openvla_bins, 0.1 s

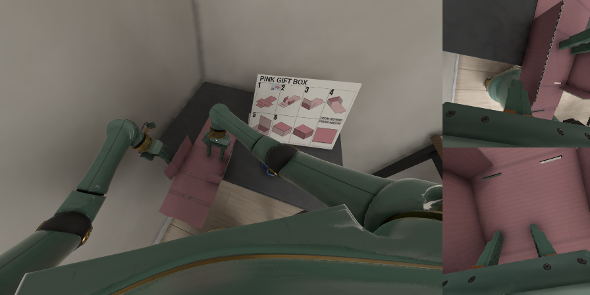R -29 40 693, -12 80 59, -94 -29 19, 50. L -223 50 634, 44 50 75, 85 2 -52, 0. Base. Camera 1461, 0 -57 -82

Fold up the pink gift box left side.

128 128 128 128 128 128 118 126 133 127 129 124 130 0 128 128 128
